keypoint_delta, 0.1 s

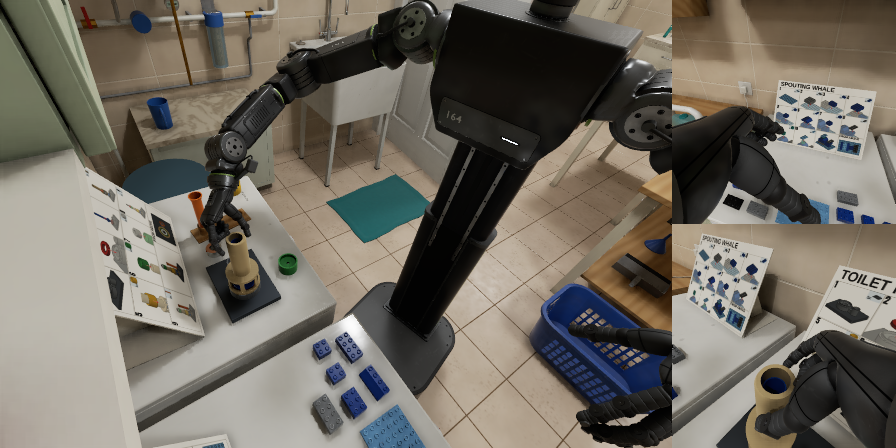R -174 541 454, 45 82 -34, -60 1 -80, 38, tips 13 4 104, 13 74 105, 5 35 62, -8 34 55, -18 33 49. L 290 324 122, -59 77 25, 38 -1 92, 81, tips 13 10 103, 18 -89 104, 3 -90 105, -11 -90 102, -24 -88 86. Base. Camera 1581, 6 71 70, 100 -9 0

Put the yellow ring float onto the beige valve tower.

R497495469491508569534507540t499500500i500500500m500502505r500500500l500500500 L500500501 B500500500
